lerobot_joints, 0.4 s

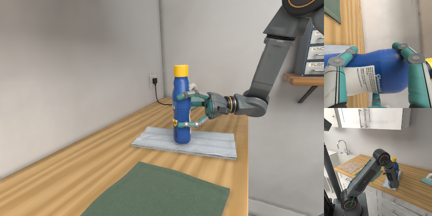R joints -9 38 126 -33 -100 80, 524 302 143, 30 95 0, 55 -18 82, 115, tips 0 -61 151, 53 13 149, -74 33 146. Torso joints 499. Camera 29 522 304, 92 -28 -28, -31 -95 -6
{"j1.pos": -9.1, "j2.pos": 38.1, "j3.pos": 126.3, "j4.pos": -33.1, "j5.pos": -100.4, "j6.pos": 80.1, "grip.pos": 81, "thumb_x.pos": 0.0, "thumb_y.pos": -61.3, "thumb_z.pos": 150.7, "index_x.pos": 53.2, "index_y.pos": 13.1, "index_z.pos": 149.2, "middle_x.pos": -73.6, "middle_y.pos": 33.3, "middle_z.pos": 145.8, "t1.pos": 499.0}

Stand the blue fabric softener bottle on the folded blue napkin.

{"j1.pos": -9.1, "j2.pos": 39.7, "j3.pos": 126.3, "j4.pos": -32.5, "j5.pos": -101.5, "j6.pos": 78.9, "grip.pos": 71, "thumb_x.pos": 0.0, "thumb_y.pos": -50.0, "thumb_z.pos": 151.5, "index_x.pos": 27.0, "index_y.pos": 16.0, "index_z.pos": 148.6, "middle_x.pos": -32.2, "middle_y.pos": 18.7, "middle_z.pos": 151.8, "t1.pos": 499.4}
